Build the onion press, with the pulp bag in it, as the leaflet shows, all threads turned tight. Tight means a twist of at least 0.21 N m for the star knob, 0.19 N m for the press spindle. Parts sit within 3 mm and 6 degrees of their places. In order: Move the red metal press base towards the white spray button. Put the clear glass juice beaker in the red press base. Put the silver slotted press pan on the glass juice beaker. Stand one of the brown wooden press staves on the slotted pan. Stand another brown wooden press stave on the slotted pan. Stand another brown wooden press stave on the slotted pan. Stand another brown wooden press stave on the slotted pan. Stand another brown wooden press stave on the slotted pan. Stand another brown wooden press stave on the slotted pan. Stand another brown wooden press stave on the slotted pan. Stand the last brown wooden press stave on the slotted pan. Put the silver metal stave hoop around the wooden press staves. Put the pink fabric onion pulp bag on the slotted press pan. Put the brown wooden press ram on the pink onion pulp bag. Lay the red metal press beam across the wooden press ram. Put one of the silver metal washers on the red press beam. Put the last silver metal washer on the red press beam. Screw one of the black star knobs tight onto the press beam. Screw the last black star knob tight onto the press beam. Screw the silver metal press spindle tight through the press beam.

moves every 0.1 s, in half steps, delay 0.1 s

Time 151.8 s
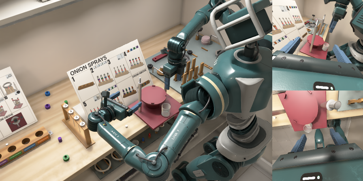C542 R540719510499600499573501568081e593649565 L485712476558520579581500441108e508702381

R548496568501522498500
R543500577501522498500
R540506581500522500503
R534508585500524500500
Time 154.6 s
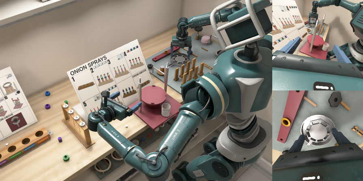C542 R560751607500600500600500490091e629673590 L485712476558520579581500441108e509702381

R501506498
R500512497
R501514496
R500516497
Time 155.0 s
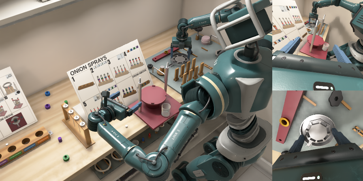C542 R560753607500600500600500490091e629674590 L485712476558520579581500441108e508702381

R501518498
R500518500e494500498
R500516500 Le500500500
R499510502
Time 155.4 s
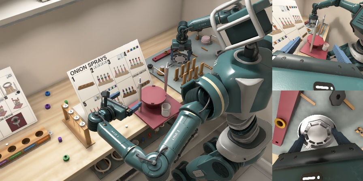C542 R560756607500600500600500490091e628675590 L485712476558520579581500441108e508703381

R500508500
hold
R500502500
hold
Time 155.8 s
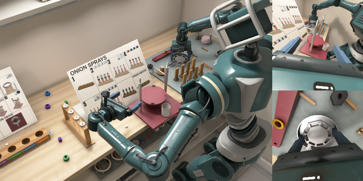C542 R560757607499600500600500490091e628675590 L485712476558520579581500441108e508702381

hold
R500500500500500500493
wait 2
R500500500500500500493
hold
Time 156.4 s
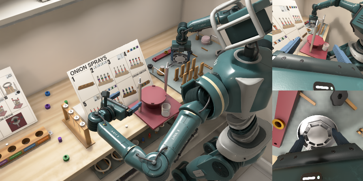C542 R560757607500600500600500491087e628675590 L485712476558520579581500441108e508702381

hold
R500500500500500500504
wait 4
R500480500
R500458500
R497440497
R496434492
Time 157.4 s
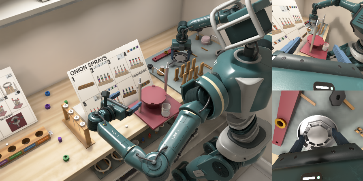C542 R560752607500600500600500490087e629672590 L485712476558520579581500441108e508702381

R494430488500498500500
R495430483500494500500
R492430475500486500500
R488430470500480500500
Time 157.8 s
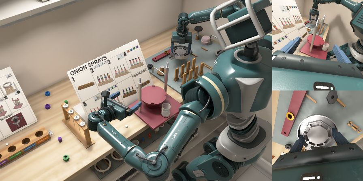C542 R559738604499600500600501494087e631665589 L485712476558520579581500441108e508702381

R486432463500478500500
R484434459500478500500
R483434455500476500500
R481434454500476500500
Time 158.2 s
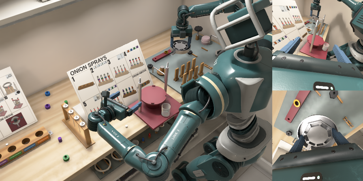C542 R556725596500600500600500510087e630659587 L485712476558520579581500441108e508702381

R482436452500476500500
R482438452500476500500
R484444451500476500500
R482448446500474500500
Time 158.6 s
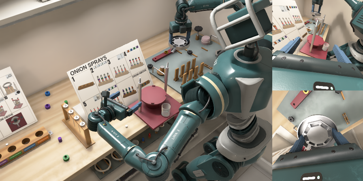C542 R552712586500600500596500527087e627653585 L485712476558520579581500441108e508702381

R480454442500470500500
R478460441500466500500
R477464440500466500500
R475466439500466500500
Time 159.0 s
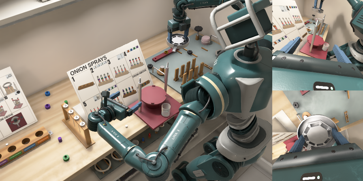C542 R548703574500600500587500548087e622649581 L485712476558520579581500441108e508702381

R476470437500466500500
R475470436499466502500
R473470434499466502500
R471472435500466500500
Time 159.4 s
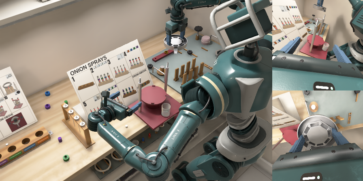C542 R542697560499600500573501569087e615646577 L485712476558520579581500441108e508702381

R468478435500468500500
R466484434500468500500
R465488435500470500500e454490465
R462492433500470500500
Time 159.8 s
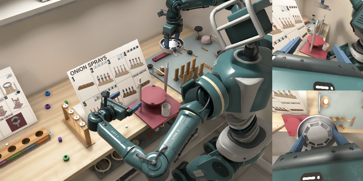C542 R536693546500600500554500584087e605644571 L485712476558520579581500441108e508702381

R461494434500470500500
R459498433500472500500
R458502435500472500500
R458506437499472502500
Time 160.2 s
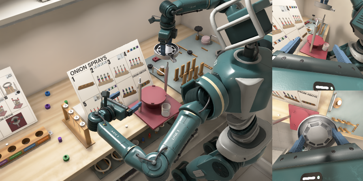C542 R527692532500600500535500594087e594645562 L485712476558520579581500441108e508702381

R459514443499474502500
R462524448500476500500
R464536455500480500500
R466546462500484500500
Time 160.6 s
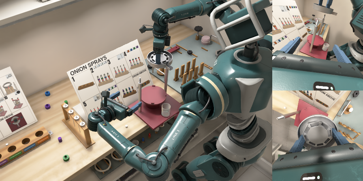C542 R518697520500600500517500599087e584649554 L485712476558520579581500441108e508702381

R472554472500490500500
R478562477500492500500
R487566484
R493570489
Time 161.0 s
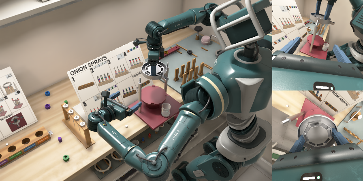C542 R513709514501600500509500600087e579656550 L485712476558520579581500441108e508702381

R497572495
R498570499
R500564500
R500558500
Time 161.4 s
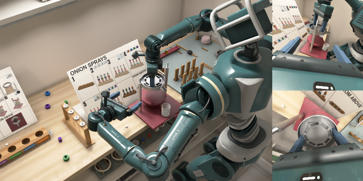C542 R512725514501600500509500600087e577663551 L485712476558520579581500441108e508703381

R501554498
R500544500
R500524500
R500506500
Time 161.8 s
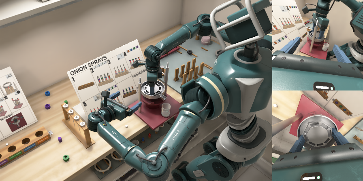C542 R512736514500600500509500600087e575668552 L485712476558520579581500441108e508703381

hold
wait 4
R502496501
hold
hold
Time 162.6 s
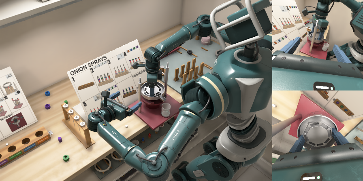C542 R512736514500600500509500600087e576667552 L485712476558520579581500441108e508703381

hold
R500500500
R501500498
R503502497
R501504496
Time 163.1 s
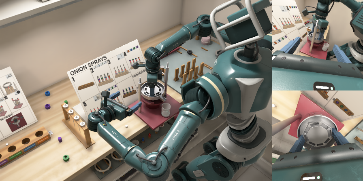C542 R512737513500600500509500600087e576668552 L485712476558520579581500441108e508703381

R500506497
R501506498
R501504498
R500504500
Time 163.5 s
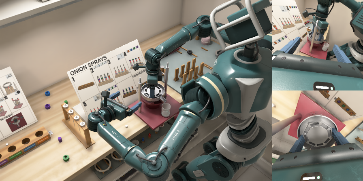C542 R513738513500600500509500600087e575668552 L485712476558520579581500441108e508703381

R500506500
R500508500
R500506500
R500500500
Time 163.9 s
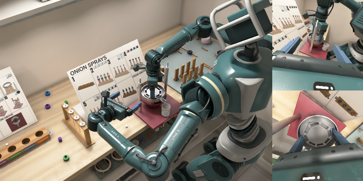C542 R513740513500600500509500600087e575669552 L485712476558520579581500441108e508703381

hold
hold
R500502500
R500504500
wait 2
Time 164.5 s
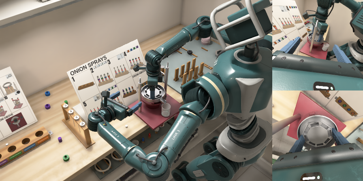C542 R513740513500600501509499600087e575669552 L486712476558520579581500441108e508702381

R500506500498500499514
R500506500498500499505
hold
hold
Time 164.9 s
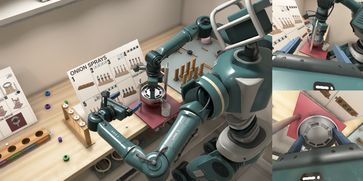C542 R512740513500600501509500600092e575670552 L485712476558520579581500441108e508703381

hold
hold
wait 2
R500490500
R500476500499500502503
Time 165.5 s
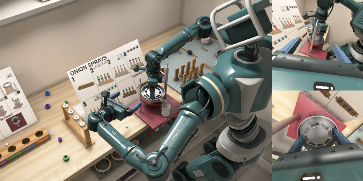C542 R513740513500600500509500600092e575669551 L485712476558520579581500441108e508703381

R500458500499500502503
R500448500500500500493
R500438500
R500434500
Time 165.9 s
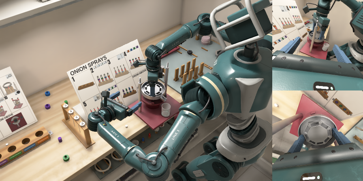C542 R513730513500600500509500600086e576664552 L485712476558520579581500441108e508703381

R500440500498500499493
R500448500
R500458500500500500493
R500468500
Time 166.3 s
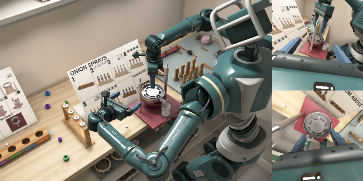C542 R513718513500600499509501600072e578659551 L485712476558520579581500441108e508702381

R500484500
R500494500
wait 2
R500500500500500500503
hold
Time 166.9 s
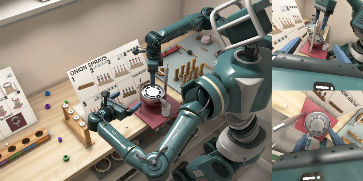C542 R513716513500600500509500600072e578658551 L485712476558520579581500441108e508702381

R500504500500500500493
R499510502500500500493
R499516502500500500493
R500522500500500500493
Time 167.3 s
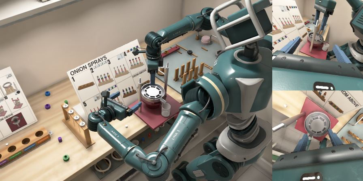C542 R512718513500600500509500600068e578659551 L486712476558520579581500441108e508703381

R500526500
R499528502500500500493
R499530502
R500530500500500500493
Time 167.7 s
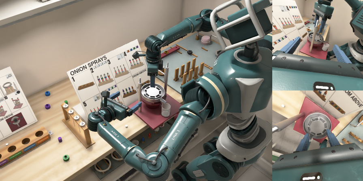C542 R512722513500600500509500600053e577661551 L486712476558520579581500441108e508703381

R501530498e497508500
R500530500500500500493
R500530500
R500528500500500500493
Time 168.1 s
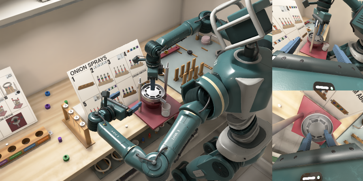C542 R512729513500600500509500600039e577663552 L486712476558520579581500441108e508702381

R500524500
R500518500500500500493
R500512500
R500504500500500500493
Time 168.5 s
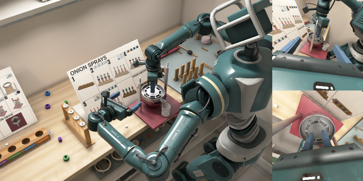C542 R512734513500600500509500600025e576666552 L485712476558520579581500441108e508702381

hold
R500500500500500500493
R500500500
R500500500500500500496
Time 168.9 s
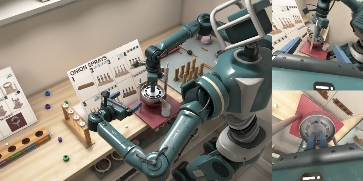C542 R512734513500600500509500600011e576666552 L485712476558520579581500441108e508702381

hold
R500500500500500500497
hold
hold
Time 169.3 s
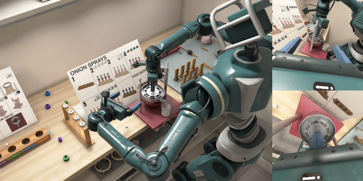C542 R512734513500600500509500600000e576666552 L485712476558520579581500441108e508702381

R500502500
R500504500
R500506500
R500506500
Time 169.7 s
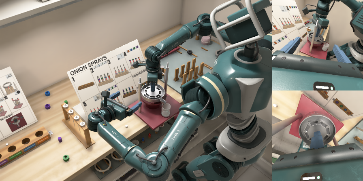C542 R512735513500600500509500600000e576666552 L485712476558520579581500441108e508702381

R500506500
R499506502
hold
R500504500
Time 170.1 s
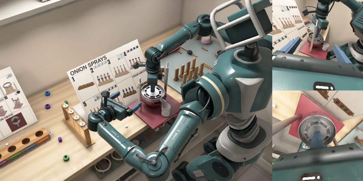C542 R512736513500600500509500600000e576667552 L486712476558520579581500441108e508702381

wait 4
R501504498
R503504500
hold
R504504498
hold
R504504498
